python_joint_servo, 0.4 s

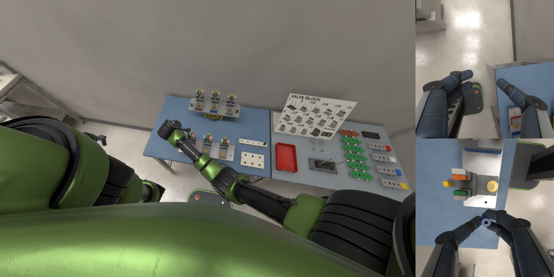R joints -59 26 72 -31 -73 -129, 431 257 189, 0 -1 -100, -98 -17 1, 4, tips 0 -12 145, 12 9 146, -12 9 146. L joints 79 0 133 47 -109 111, 237 571 336, 11 23 -97, 98 -19 7, 41, tips 0 30 145, 12 -29 146, -12 -29 147. Torso joints 837. Base. Camera 93 16 962, 43 8 -90, 19 -98 0
right.servo_j([-1.028, 0.458, 1.265, -0.534, -1.273, -2.252])
right.gripper.move(0.004)
right.move_thumb(0.000, -0.012, 0.145)
right.move_index(0.012, 0.009, 0.146)
right.move_middle(-0.012, 0.009, 0.146)
left.servo_j([1.376, -0.002, 2.319, 0.824, -1.906, 1.935])
left.gripper.move(0.041)
left.move_thumb(0.000, 0.030, 0.145)
left.move_index(0.012, -0.029, 0.146)
left.move_middle(-0.012, -0.029, 0.147)
torso.move(0.837)
base.move(0.000, 0.000, 0.000)

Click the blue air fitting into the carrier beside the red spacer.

right.servo_j([-1.035, 0.485, 0.968, -0.598, -1.037, -2.086])
right.gripper.move(0.000)
right.move_thumb(0.000, -0.008, 0.143)
right.move_index(0.012, 0.005, 0.145)
right.move_middle(-0.012, 0.006, 0.145)
left.servo_j([1.377, -0.002, 2.318, 0.825, -1.907, 1.935])
left.move_index(0.012, -0.028, 0.146)
